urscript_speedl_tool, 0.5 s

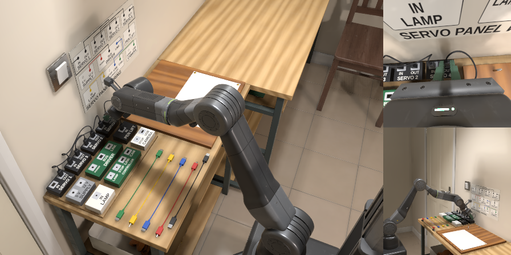R -295 984 994, -59 76 27, 40 -2 92, 14. Base. Camera 1045, 0 72 69, 100 -1 0

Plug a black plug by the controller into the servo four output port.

speedl(in_tool([-0.016, 0.001, 0.018, 0.00, 0.00, 0.00]), a=5)
rq_move(255)
set_base([0.000, 0.000, 0.000])
